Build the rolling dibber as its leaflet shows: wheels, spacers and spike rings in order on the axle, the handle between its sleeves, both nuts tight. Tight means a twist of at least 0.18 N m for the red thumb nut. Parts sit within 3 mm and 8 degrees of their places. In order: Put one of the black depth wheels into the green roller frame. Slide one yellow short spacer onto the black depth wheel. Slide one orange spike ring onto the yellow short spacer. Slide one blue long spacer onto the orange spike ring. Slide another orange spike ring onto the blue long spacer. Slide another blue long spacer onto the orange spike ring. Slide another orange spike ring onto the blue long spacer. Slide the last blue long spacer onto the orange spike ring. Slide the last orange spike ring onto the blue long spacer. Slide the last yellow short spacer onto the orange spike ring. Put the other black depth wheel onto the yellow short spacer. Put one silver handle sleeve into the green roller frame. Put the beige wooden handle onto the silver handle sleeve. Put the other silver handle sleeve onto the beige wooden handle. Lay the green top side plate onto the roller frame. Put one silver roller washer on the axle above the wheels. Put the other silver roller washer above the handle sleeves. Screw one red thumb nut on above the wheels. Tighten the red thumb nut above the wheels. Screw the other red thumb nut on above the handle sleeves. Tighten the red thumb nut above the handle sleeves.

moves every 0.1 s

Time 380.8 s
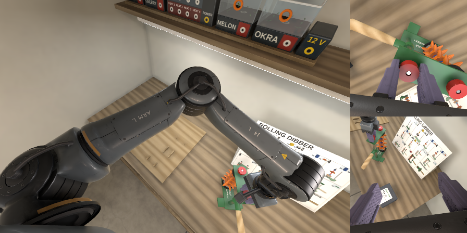C552 R639577206488569572584469544094e577543120 L572658279500600500483500599031e515563318

hold
hold
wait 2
L500500501500523500500e500492498
L500500501500547500500
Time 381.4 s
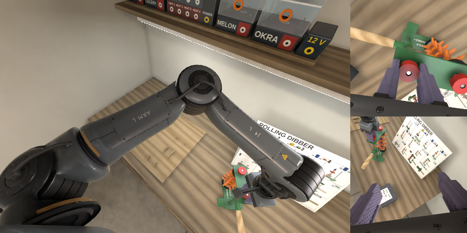C552 R639577206488569572584469544094e577543120 L571658279500600500507500600031e515562318

L500500501500555500500
L500500501500555500500e501484493
L500500501500555500500
L500500501500555500500e501483491
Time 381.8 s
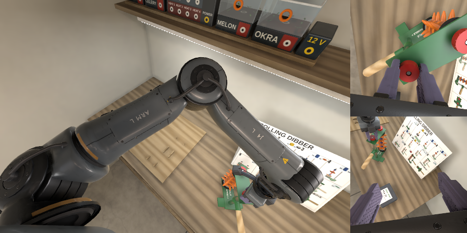C552 R639577206488569572584469544094e577543120 L571658279500600499578501562031e516555315

L500500501500555500500
L500500501500556500500
L500500501500556500500e501483488
L500500501501555500500e501490492
